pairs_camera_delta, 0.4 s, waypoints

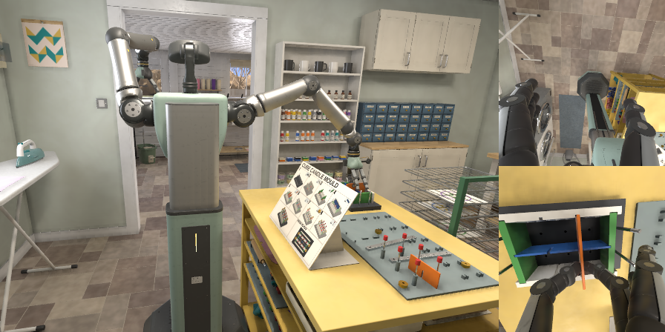R 540 93 1552, 4 98 20, 23 18 -96, 0, tips 0 -9 144, 23 89 140, 0 8 146, -23 82 144. L -587 -404 1674, -3 96 26, 97 -3 23, 126, tips 0 76 145, 23 -74 147, 0 -74 147, -23 -74 147. Base. Camera 1432, 3 -96 -26

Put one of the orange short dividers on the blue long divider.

R: position x=-1 y=+18 z=+5 rotation rx=+0.0 ry=+0.0 rz=-0.1 thumb thumb_x=+0 thumb_y=+9 thumb_z=-4 index index_x=+0 index_y=+0 index_z=+0 middle middle_x=+0 middle_y=-15 middle_z=-8 ring ring_x=+0 ring_y=+0 ring_z=+0 | L: position x=-1 y=+0 z=+0 | base forward=+0 left=+0 turn_left=+0.0
